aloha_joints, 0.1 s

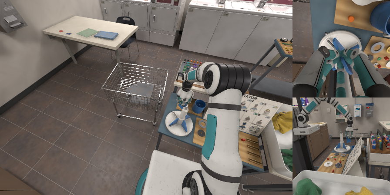R joints -10 45 91 -4 51 151, 616 82 881, -10 -8 -99, -74 -66 13, 10, tips 0 -12 144, 10 -3 146, 10 11 145, -9 9 146, -9 -3 147. Torso joints 705. Base. Camera 16 209 1644, 59 17 -79, 28 -96 0
[-0.171, 0.784, 1.585, -0.078, 0.884, 2.634, 0.06, 0.000, -0.012, 0.144, 0.010, -0.003, 0.146, 0.010, 0.011, 0.145, -0.009, 0.009, 0.146, -0.009, -0.003, 0.147, 0.705, 0.000, 0.000, 0.000]

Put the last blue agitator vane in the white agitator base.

[-0.220, 0.792, 1.657, -0.081, 0.810, 2.733, 0.00, -0.001, -0.009, 0.142, -0.002, -0.001, 0.139, 0.000, 0.007, 0.140, 0.003, 0.002, 0.138, 0.002, 0.000, 0.140, 0.705, 0.000, 0.000, 0.000]
